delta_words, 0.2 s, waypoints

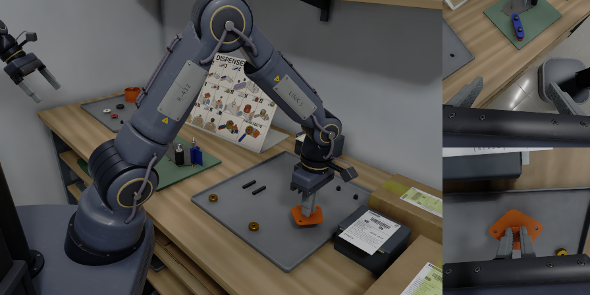R 212 546 697, 0 100 0, -72 0 -69, 11. L -548 381 1078, 57 82 -4, -7 0 -100, 110. Base. Camera 607, 0 47 88, 100 0 0

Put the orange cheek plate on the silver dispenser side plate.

R left 13 up 19 away 13 ccw 12 close 11 L right 0 B500500500
